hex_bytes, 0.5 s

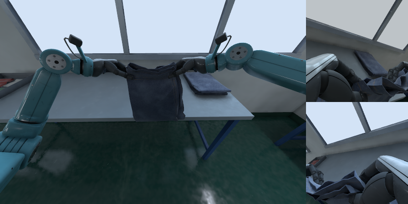R 68 181 391, -87 41 -27, -24 12 96, 3, tips 11 39 124, 19 54 125, 4 58 125. L -87 181 381, 90 41 -16, -13 -12 -99, 1, tips 14 -35 125, 21 -50 125, 9 -52 127. Base. Head 0 40. Camera 488, 0 64 77, 100 0 0

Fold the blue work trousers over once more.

800800800800800800FFF800800800800800800800800800800800800800800800FFF800800800800800800800800800800800800800800
